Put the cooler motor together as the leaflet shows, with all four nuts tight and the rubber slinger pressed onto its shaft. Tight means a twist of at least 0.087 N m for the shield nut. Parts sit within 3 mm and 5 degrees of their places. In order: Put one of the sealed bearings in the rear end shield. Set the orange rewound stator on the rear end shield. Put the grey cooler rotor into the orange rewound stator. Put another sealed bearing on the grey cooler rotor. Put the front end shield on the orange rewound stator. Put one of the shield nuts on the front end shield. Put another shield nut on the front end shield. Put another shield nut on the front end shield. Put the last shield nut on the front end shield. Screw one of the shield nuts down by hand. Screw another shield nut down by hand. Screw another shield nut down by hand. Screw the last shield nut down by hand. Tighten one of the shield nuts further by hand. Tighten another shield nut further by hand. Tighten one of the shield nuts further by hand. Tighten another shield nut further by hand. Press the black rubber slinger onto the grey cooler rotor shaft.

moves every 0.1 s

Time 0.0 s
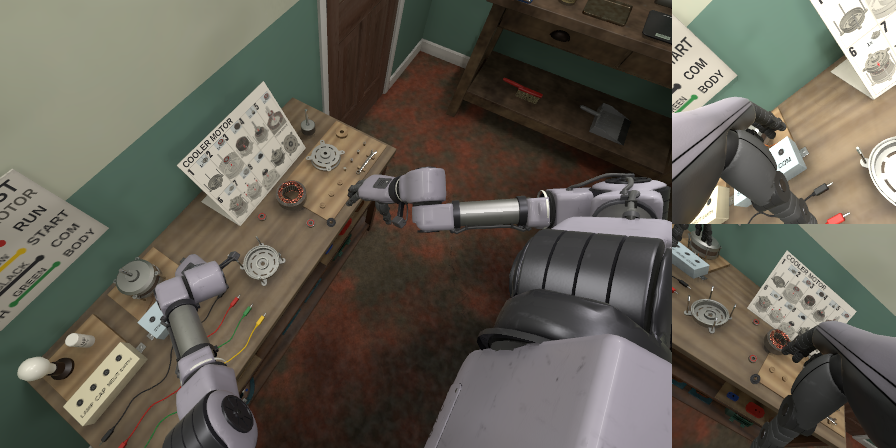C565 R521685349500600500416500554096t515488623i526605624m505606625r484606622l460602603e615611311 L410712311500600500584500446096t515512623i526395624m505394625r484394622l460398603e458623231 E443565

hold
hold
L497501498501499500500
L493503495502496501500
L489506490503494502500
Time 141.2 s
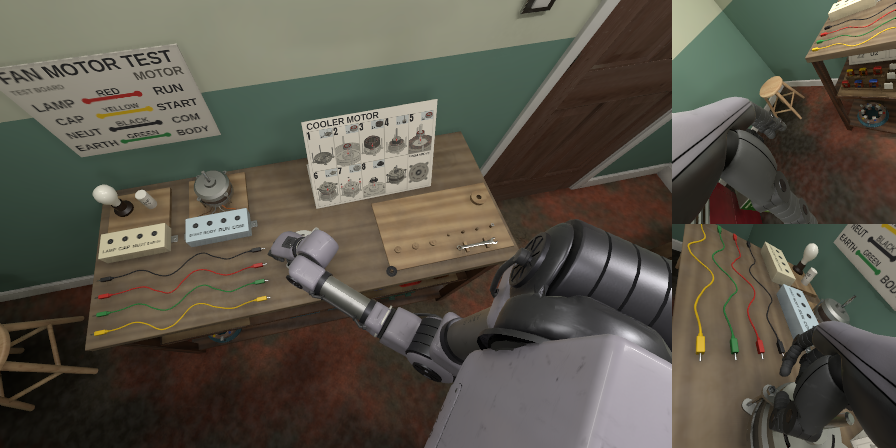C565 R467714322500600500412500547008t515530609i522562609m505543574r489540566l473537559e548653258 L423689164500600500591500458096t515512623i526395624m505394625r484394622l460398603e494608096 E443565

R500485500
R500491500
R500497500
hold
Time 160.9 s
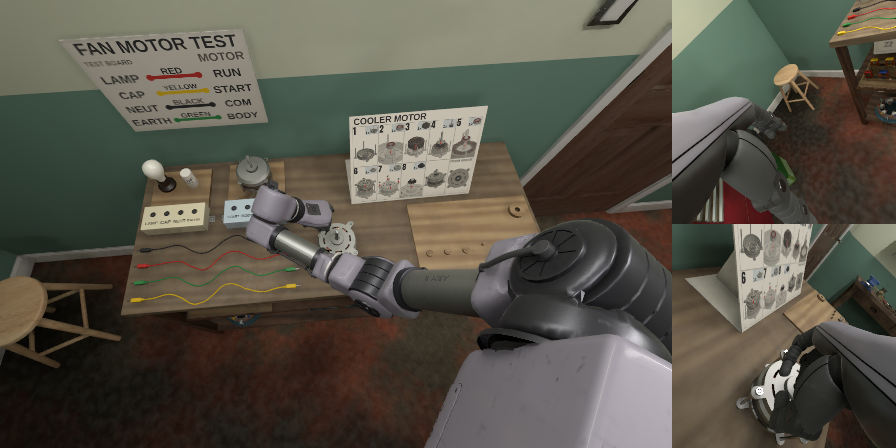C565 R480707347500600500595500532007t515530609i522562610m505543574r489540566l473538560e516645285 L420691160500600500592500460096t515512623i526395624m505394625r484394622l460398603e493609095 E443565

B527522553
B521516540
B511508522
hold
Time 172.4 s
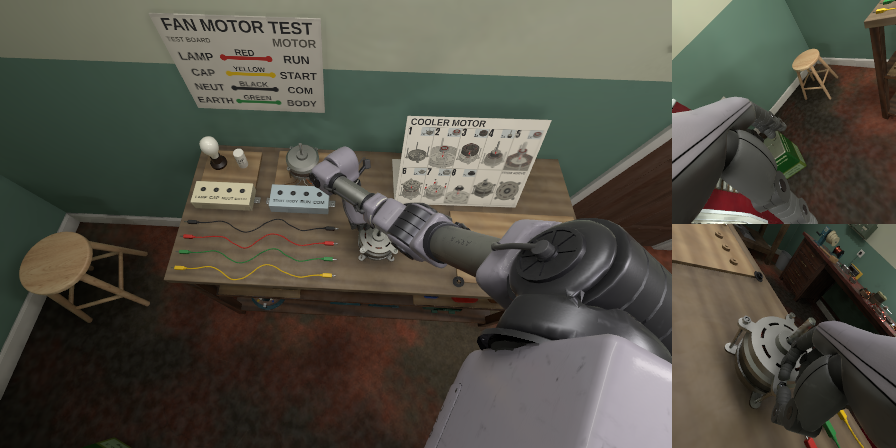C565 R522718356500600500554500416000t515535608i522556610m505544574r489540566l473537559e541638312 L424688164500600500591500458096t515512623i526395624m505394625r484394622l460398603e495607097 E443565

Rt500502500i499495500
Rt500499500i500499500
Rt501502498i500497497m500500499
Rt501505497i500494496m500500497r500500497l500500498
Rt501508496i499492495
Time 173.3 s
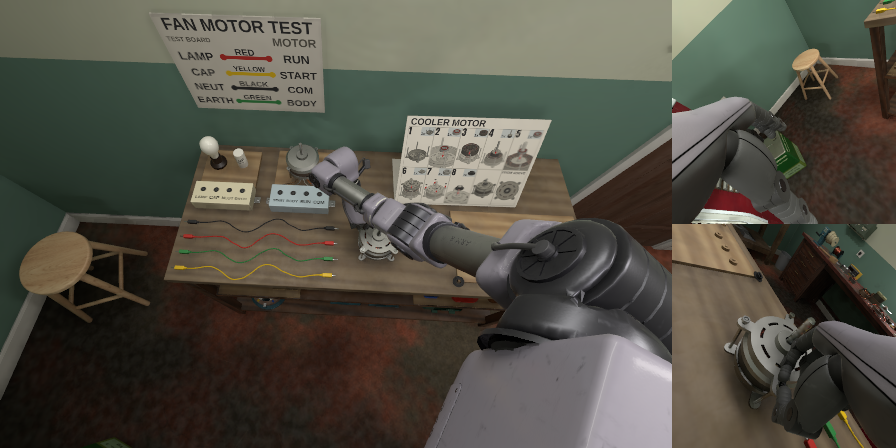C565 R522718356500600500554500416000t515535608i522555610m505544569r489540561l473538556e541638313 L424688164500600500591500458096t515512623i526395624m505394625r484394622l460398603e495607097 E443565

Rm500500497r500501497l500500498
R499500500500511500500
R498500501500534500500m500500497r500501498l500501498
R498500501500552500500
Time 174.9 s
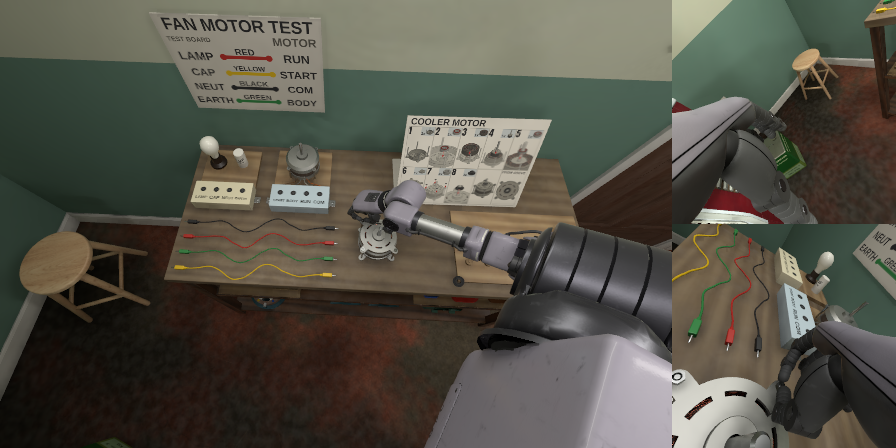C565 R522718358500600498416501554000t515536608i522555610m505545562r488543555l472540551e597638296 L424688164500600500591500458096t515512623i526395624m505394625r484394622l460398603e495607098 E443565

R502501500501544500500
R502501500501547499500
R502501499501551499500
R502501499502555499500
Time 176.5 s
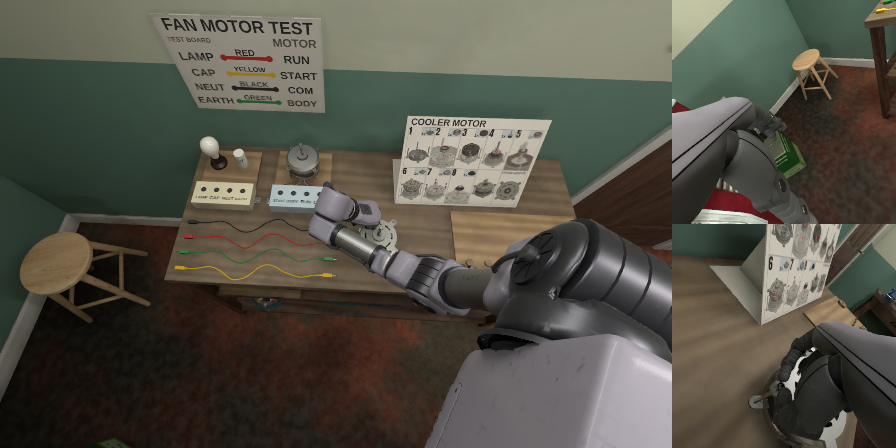C565 R523718356499600499592501539001t514534608i522555610m505545562r488543555l472539551e550650289 L424688164500600500591500458096t515512623i526395624m505394625r484394622l460398603e495607097 E443565

R503500501500441500500t501495500i501507500m500499507r500499505l500499504
R502500502501440500500t501497500m500498507r500499505l501498505
R501500502501440500500m500499507r500499505l500499505
R500500502501439501500m500500505r500499505l500499504
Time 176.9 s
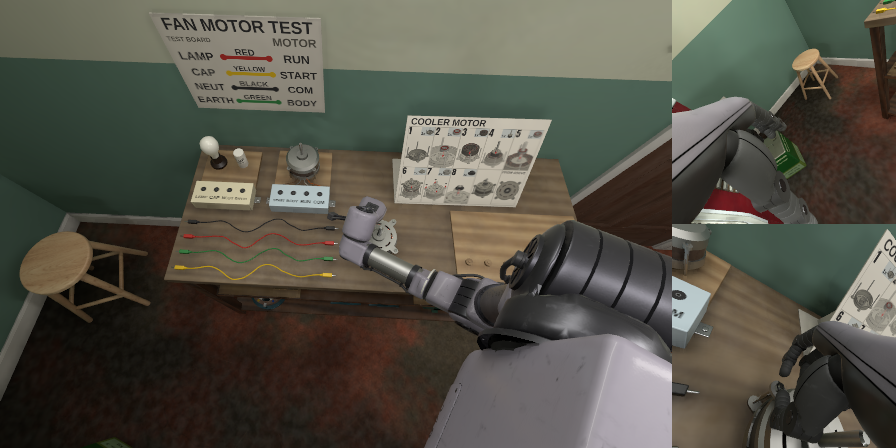C565 R523718357501600499530501596007t515531608i522562610m505543571r489541561l473538557e570651279 L424688164500600500591500458096t515512623i526395624m505394625r484394622l460398603e495607097 E443565

R500499502500441501500m500501504r500499505l500500503
R500499502500441501500
R499499501500444501500
R499499501500448502500m500500501r500500501
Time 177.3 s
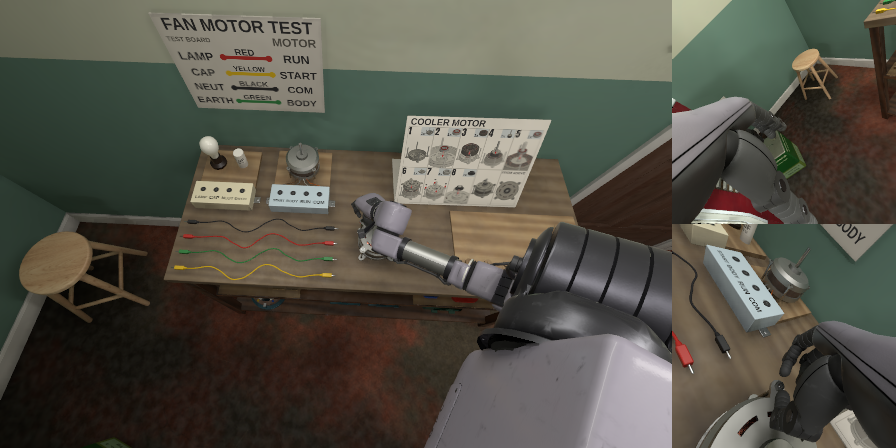C565 R522718358501600499449502586007t515531608i522562610m505544574r489540566l473538559e590645283 L424688164500600500591500458096t515512623i526395624m505394625r484394622l460398603e495607097 E443565

R499499501500451502500
R499499501500454501500
R498499501500456501500
R498499500500456501500
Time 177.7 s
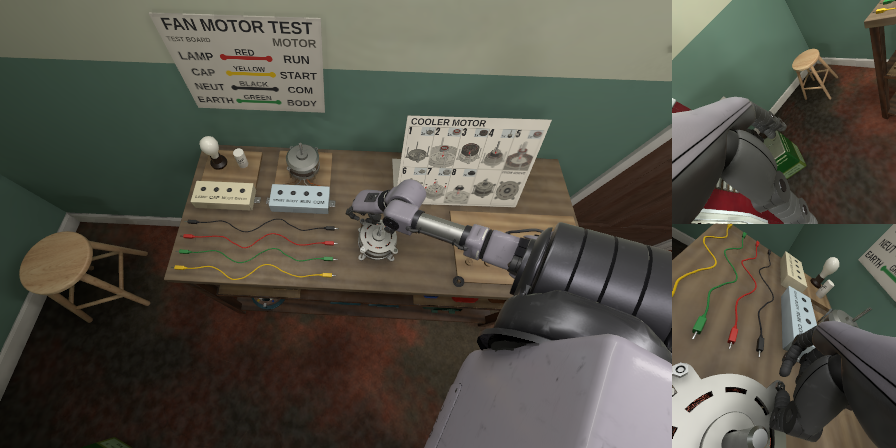C565 R522718358501600500406501535007t515531608i522562610m505544574r489540566l473538559e597637297 L424688164500600500591500458096t515512623i526395624m505394625r484394622l460398603e495607097 E443565

R499499500499456500500
R499499500499451500500
R498498500499447501500
R497498499499444501500
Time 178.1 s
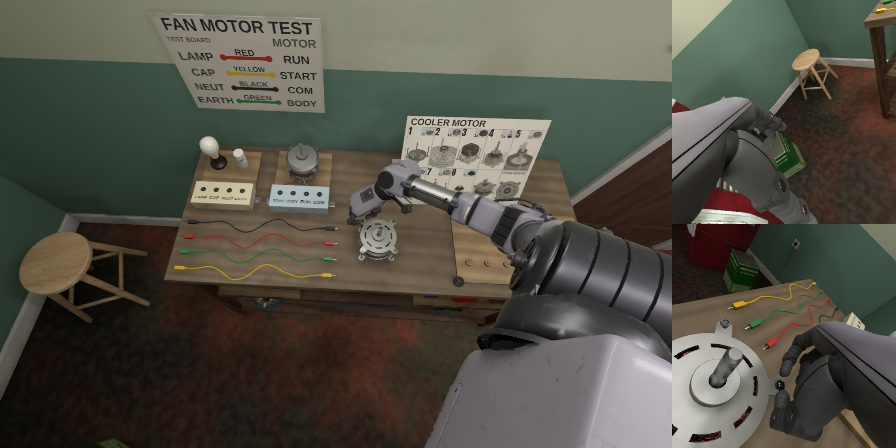C565 R522718358501600501406501465007t515531608i522562610m505544574r489540566l473538559e590633311 L424688164500600500591500458096t515512623i526395624m505394625r484394622l460398603e495607097 E443565

R498498498499441500500
R498499498499440499500
R499499498499440499500
R499499497498440499500
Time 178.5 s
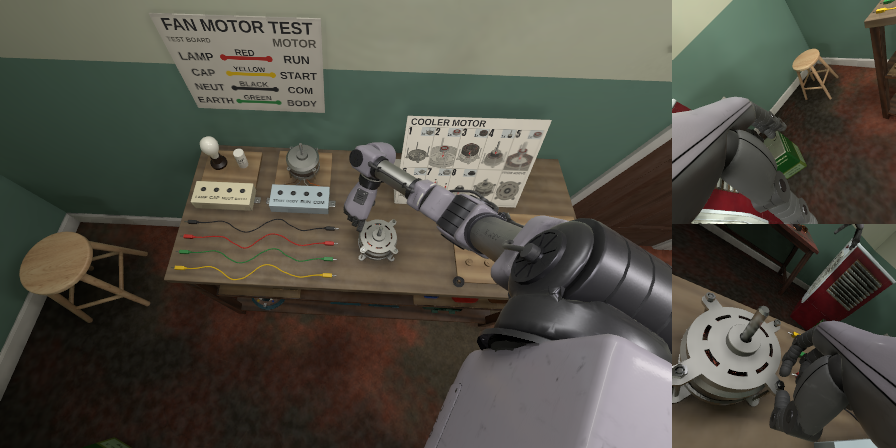C565 R521718357499600501466501406007t515531608i522562610m505544574r489540566l473538559e566637317 L424688164500600500591500458096t515512623i526395624m505394625r484394622l460398603e495607098 E443565

R500499497499439498500
R500501498500440498500
R501503498500441498500t500501500i500499500
R501502498499459498500t500505500i499495500
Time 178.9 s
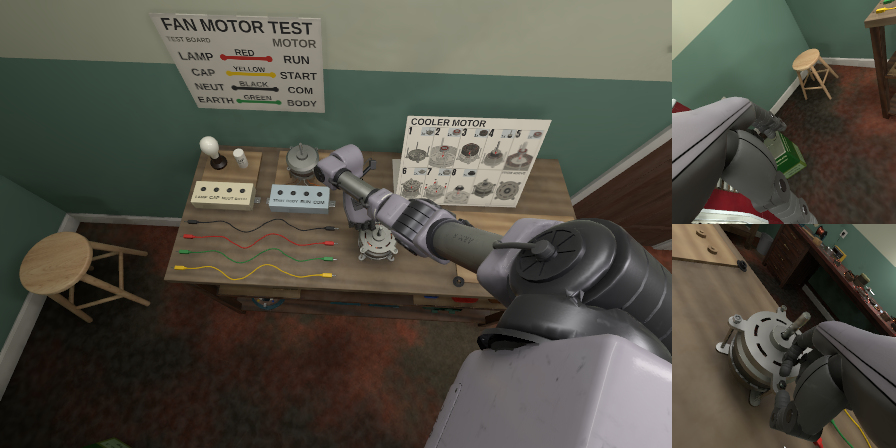C565 R521719356499600500547501412006t515531608i522561610m505544574r489540566l473538559e543638314 L423688164500600500591500458096t515512623i526395624m505394625r484394622l460398603e495607098 E443565

R500500499500483498500
Rt500504500i499495500
Rt500503500i499495500
Ri499495500
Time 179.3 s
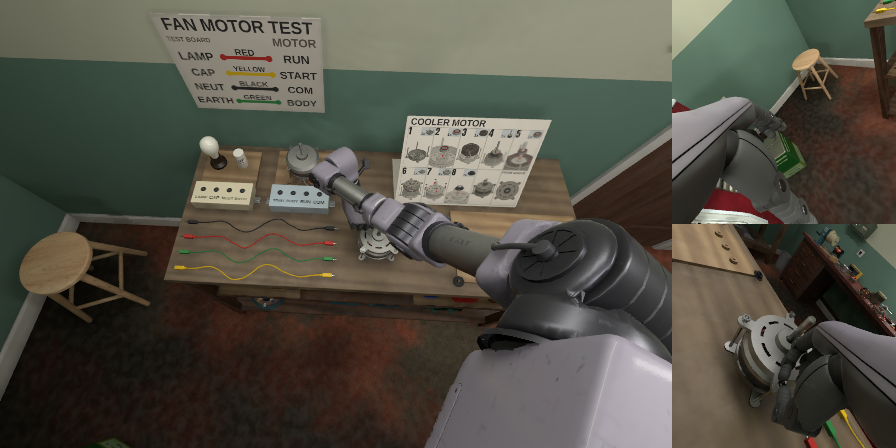C565 R521719356500600501554500416000t515536609i522556610m505544574r489540566l473538559e540638313 L424688164500600500591500458096t515512623i526395624m505394625r484394622l460398603e495607098 E443565

Rt500499500i500500499
Rt501501499i500497498r500500499
Rt501503498i500496497m500500497r500500497l500500498
Ri500495498
Rm500500497r500500497l500500497
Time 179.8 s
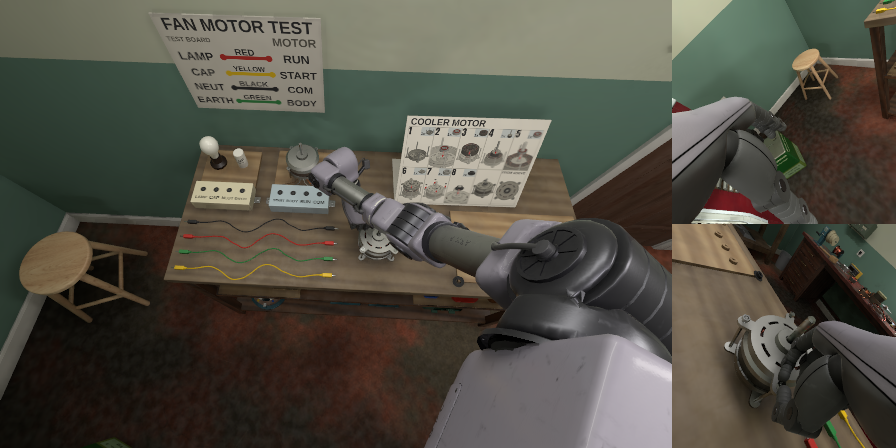C565 R521719356500600501554500416000t516536608i522556610m505544572r489540563l473538557e540638313 L424688164500600500591500458096t515512623i526395624m505394625r484394622l460398603e495607097 E443565

Rt500504498i499494497m500500497r500500497
Rm500500497l500500498
R499500500500502500500t501505498i500493497m500500497r500501497l500501498
R499500500500519500500
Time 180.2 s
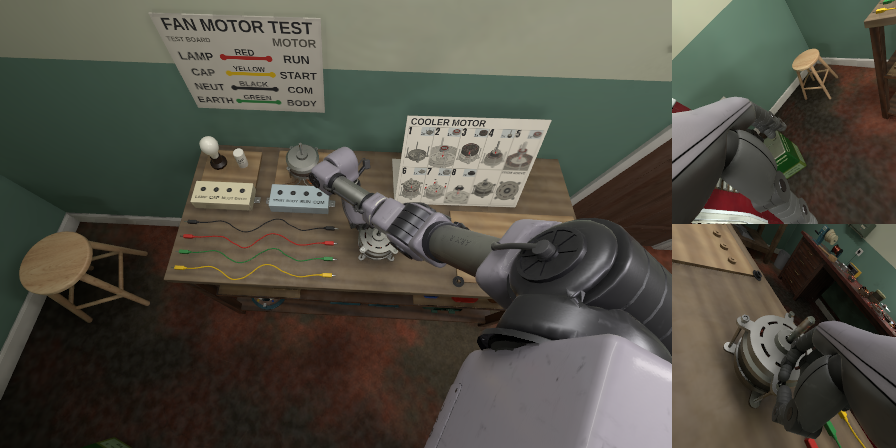C565 R521719356500600501550500414000t516536608i522555610m505544568r488541560l473538555e540638313 L424688164500600500591500458096t515512623i526395624m505394625r484394622l460398603e495607097 E443565

R499501501500542500500t501506497i499492495m500500497r500501498l500501498
R499501502500556500500
R499501502500560501500t501507497i499491495m500500497r500501498l500501498
R500501502500559501500
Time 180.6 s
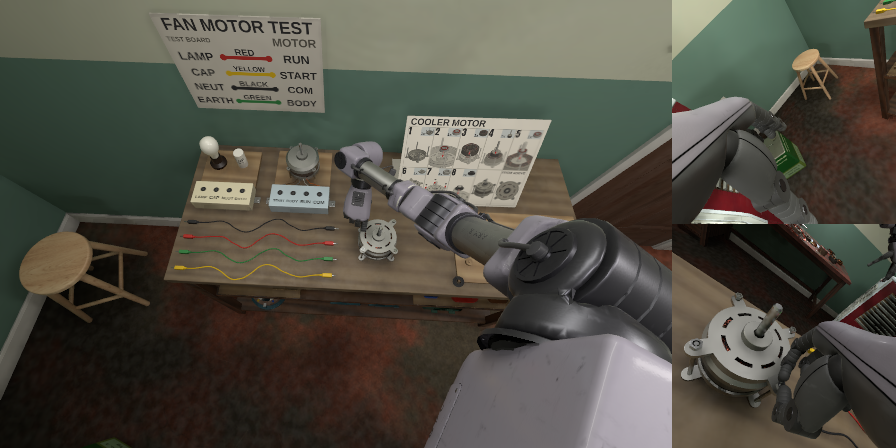C565 R521719357501600501473501404000t516536608i522555610m505544565r488542558l472539553e555637318 L424688164500600500591500458096t515512623i526395624m505394625r484394622l460398603e495607097 E443565

R500501502500560501500
R501501502500559501500m500501498r500501498l500501499
R501501502500560501500
R502501502500558501500
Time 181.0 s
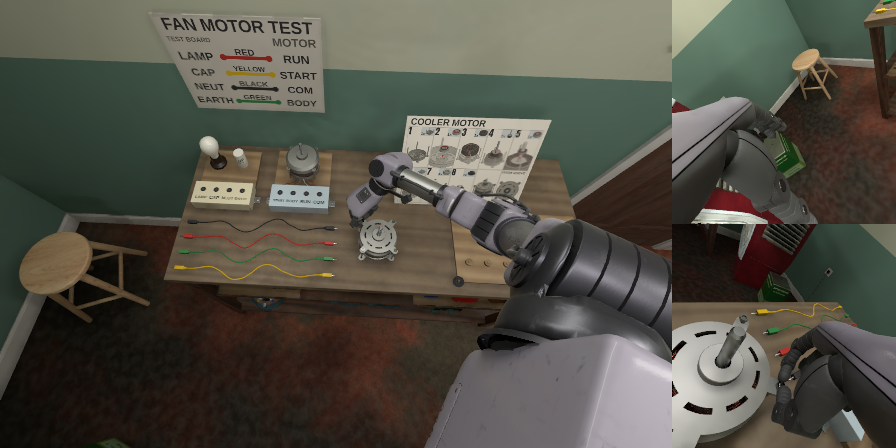C565 R521719358502600500409502458000t516536608i522555610m505545563r488543556l472540551e582635314 L424688164500600500591500458096t515512623i526395624m505394625r484394622l460398603e495607097 E443565

R502501502500554501500
R502502501501551501500
R502502501501548501500
R502501500501544501500
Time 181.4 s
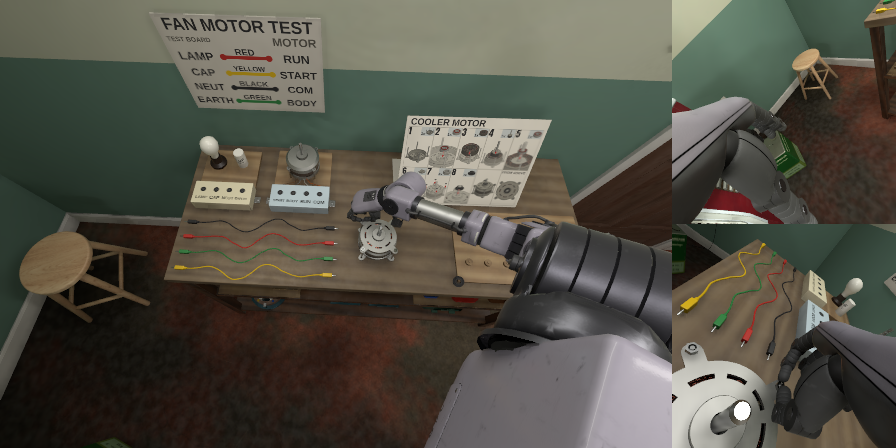C565 R522719358501600499402501521000t516535608i522555610m505545563r488543556l472540551e596635303 L424688164500600500591500458096t515512623i526395624m505394625r484394622l460398603e495607097 E443565

R502501500501544501500
R502501500501543500500
R502502499501545500500
R502502499501549500500
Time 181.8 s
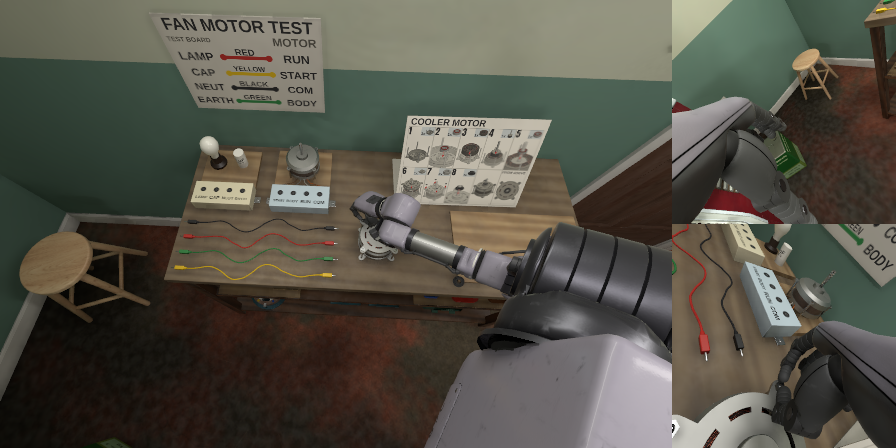C565 R522719358499600498442501582000t515535608i522554610m505545563r488543556l472540551e594642288 L424688164500600500591500458096t515512623i526395624m505394625r484394622l460398603e495607097 E443565

R502502499501553499500
R501502498501555499500
R501502498501559499500
R501502498501560499500
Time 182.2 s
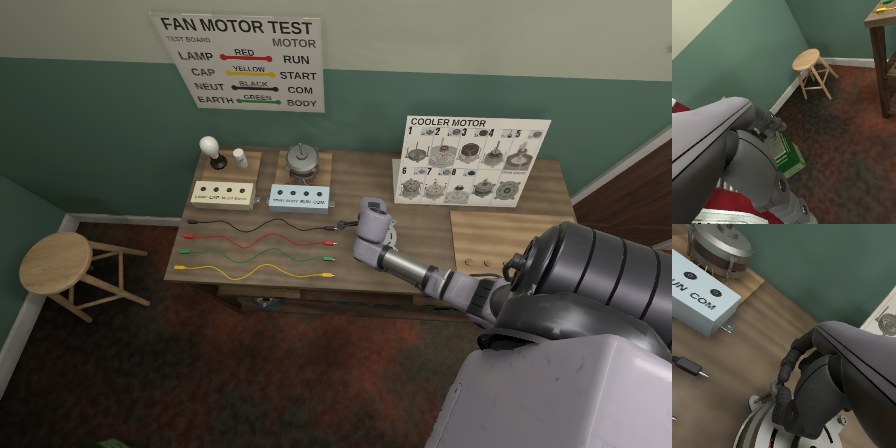C565 R523719358499600499521501598000t515535608i521554610m505545563r488543556l472540551e579649279 L424688164500600500591500458096t515512623i526395624m505394625r484394622l460398603e495607098 E443565

R500502498500559499500
R500502498500559499500
R499501498500559499500
R498501498499560498500
